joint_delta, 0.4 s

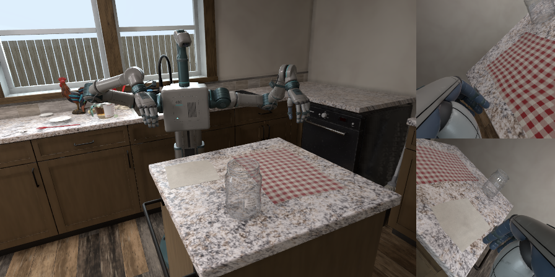R joints 146 71 66 128 -51 -84 53, 429 -153 1099, 0 0 -100, 88 48 -1, 66, tips 15 7 122, 21 88 123, 4 88 123, -12 89 120, -28 89 104. L joints 144 104 70 109 -67 -107 48, 439 494 1071, 2 -1 -100, -98 -17 -2, 52, tips 15 -14 122, 21 -81 123, 4 -81 123, -12 -82 120, -27 -84 106. Torso joints 756. Camera 1553 8 1413, -94 7 -34, 9 99 -5

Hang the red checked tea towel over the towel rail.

R449309518465429631566499t500500500i500500500m500500500r500500500l500500500 L516503526387522468395501t500501500i500500500m500500500r500500500l500500500 T501
